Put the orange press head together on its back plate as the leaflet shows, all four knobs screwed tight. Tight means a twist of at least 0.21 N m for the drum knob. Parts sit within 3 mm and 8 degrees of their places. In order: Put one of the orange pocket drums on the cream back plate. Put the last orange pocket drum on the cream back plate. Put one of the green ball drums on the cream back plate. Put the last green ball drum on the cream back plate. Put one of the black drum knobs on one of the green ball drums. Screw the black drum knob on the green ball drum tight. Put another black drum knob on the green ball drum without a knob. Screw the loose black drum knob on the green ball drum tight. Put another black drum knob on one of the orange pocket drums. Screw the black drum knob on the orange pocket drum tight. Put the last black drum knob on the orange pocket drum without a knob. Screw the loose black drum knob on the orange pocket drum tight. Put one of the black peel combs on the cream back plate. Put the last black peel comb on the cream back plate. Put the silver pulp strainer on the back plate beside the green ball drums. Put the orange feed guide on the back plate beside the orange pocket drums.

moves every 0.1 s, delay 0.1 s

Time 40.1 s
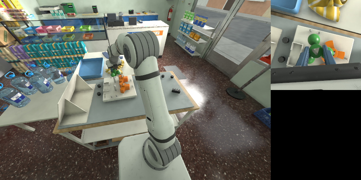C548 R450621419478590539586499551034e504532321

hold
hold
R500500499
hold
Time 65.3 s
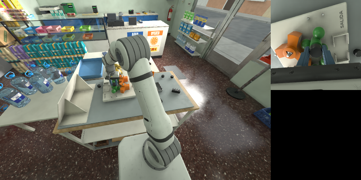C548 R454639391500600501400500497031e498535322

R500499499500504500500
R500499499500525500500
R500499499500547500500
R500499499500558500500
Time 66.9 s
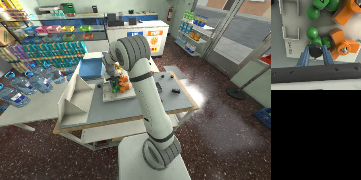C548 R454639390500600501596500526031e498535322

R500500500501561499500
R501500500500561500500
R501500500500561500500
R501500500500561500500
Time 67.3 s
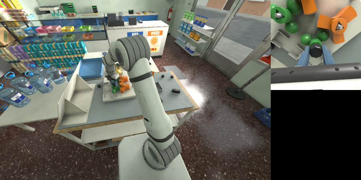C548 R454639391500600501582500442031e498535322

R501500500500561500500
R501500500500561500500
R501500500501561500500
R501500500501561500500
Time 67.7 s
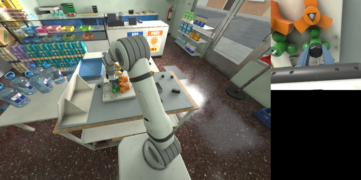C548 R454640391500600501506501400031e498535322

R501500500501559500500
R501500500501545500500
R501499500501529500500
R501499500501515499500
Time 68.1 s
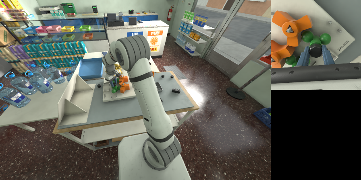C548 R454640391500600501438500422031e498535322

hold
hold
hold
R501499500500500499514
R501499500500500499510
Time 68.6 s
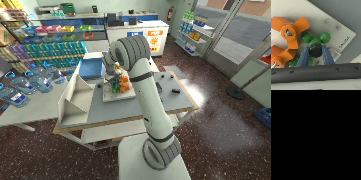C548 R454640390500600501431500428031e498535322

hold
hold
hold
hold
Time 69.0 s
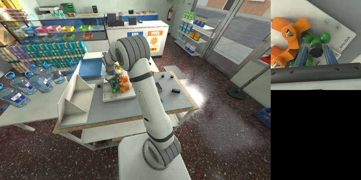C548 R455639391501600501431501428041e498535322

R500500499500486500500
R500500499500463500500
R500500500500446500500
R500500500500440500500
